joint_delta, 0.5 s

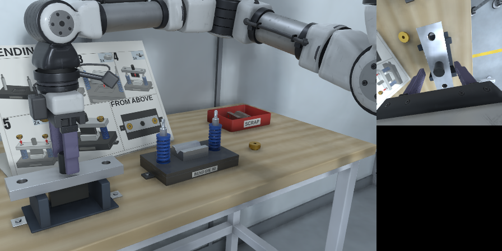R joints -1 104 -93 99 103 -86 9, 572 399 820, 1 0 -100, -100 0 -1, 72. Torso joints 500. Base. Camera 1 538 1061, 78 -54 -31, -56 -83 2

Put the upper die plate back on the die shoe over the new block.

R498483472506479526504500
